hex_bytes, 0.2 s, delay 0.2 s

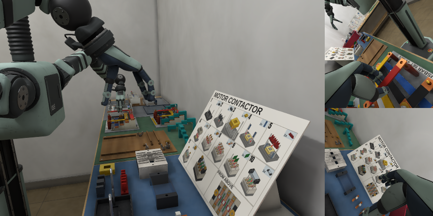R -82 90 480, -1 100 0, 89 1 46, 81, tips 13 -10 103, 18 89 104, 3 90 105, -11 90 102. L -269 310 1283, 0 100 -2, -17 2 99, 11, tips 13 -28 104, 20 -52 105, 5 -51 105, -9 -36 47. Base. Camera 394, -1 23 97, 100 4 0

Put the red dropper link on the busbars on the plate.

80080080080080080000080080080080080080080080080080080080080A80181B81E7FC800FFF800800800800800800800800800800800800800800800
